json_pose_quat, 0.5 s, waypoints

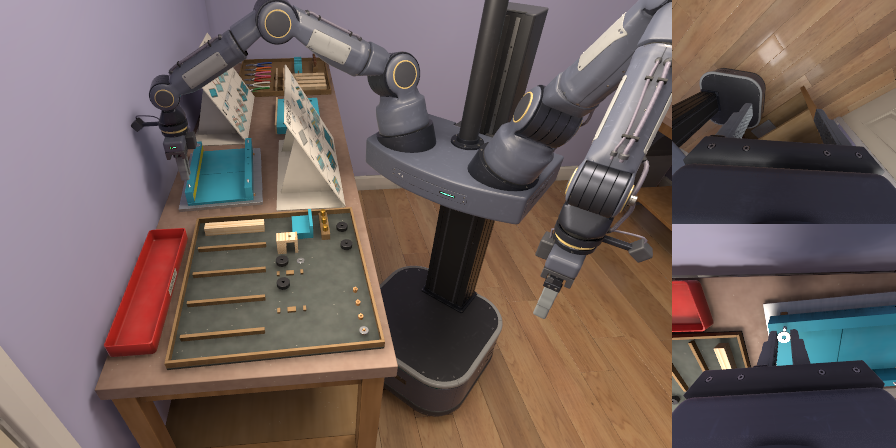R 533 -535 102, 0 0 -100, -65 -76 0, 17. L 377 370 141, 0 -1 -100, 100 7 0, 90. Base. Camera 1025 420 713, -60 -51 -62, -65 76 0
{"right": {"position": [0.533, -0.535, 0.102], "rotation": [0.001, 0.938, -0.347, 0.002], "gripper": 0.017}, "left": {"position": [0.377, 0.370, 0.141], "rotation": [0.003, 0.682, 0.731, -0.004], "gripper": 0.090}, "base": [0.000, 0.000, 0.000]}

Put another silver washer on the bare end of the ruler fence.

{"right": {"position": [0.530, -0.535, 0.091], "gripper": 0.012}, "left": {"position": [0.377, 0.371, 0.140], "rotation": [0.003, 0.682, 0.731, -0.005]}, "base": [0.000, 0.000, 0.001]}
